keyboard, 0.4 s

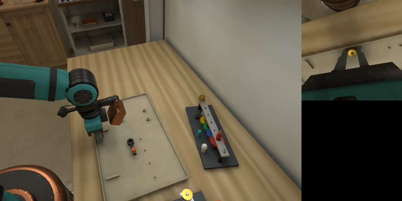R -208 557 417, 0 100 0, -31 0 95, 32. Camera 1381, -3 69 73, 100 4 0

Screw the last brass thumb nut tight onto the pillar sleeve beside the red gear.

> a1 x32
